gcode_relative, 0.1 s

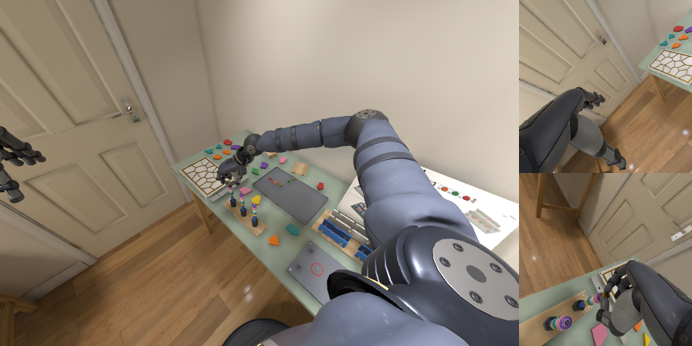R 593 -184 147, 0 -1 -100, 66 75 -1, 3, tips 17 34 106, 18 58 108, 7 45 65, -10 42 58, -22 41 52. L 549 216 439, 0 0 -100, -100 0 0, 96, tips 15 12 123, 21 -106 124, 4 -106 125, -13 -107 122, -28 -104 102. Base. Head -31 44. Camera 121 -42 666, 62 -37 -69, -51 -86 0

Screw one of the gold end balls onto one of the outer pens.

T1 G91 G1 X-0.7 Y-0.2 Z-0.5 A0.0 B0.0 C-6.1 S0.2
